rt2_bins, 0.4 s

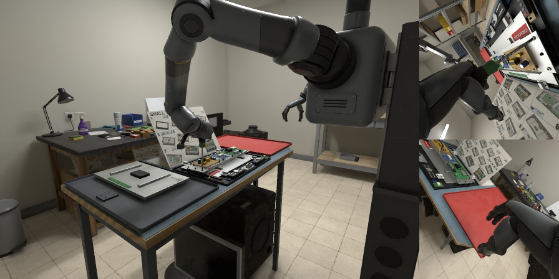R 446 -535 184, 0 1 -100, 86 51 0, 63, tips 16 7 123, 27 86 125, 6 86 125, -16 86 121. L 572 145 175, 87 -42 -27, 48 85 22, 26, tips 16 6 124, 24 -36 71, 6 -37 68, -13 -38 58. Base. Camera -131 809 370, 67 -71 -22, -73 -69 -1

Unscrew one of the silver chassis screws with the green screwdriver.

0 128 128 128 128 128 128 90 128 128 128 128 128 128 128 128 128 128 128 128 133 141 128 129 128 186 184 128 128 128 128 128 128 128 128 128 128 128 128 128 128 128
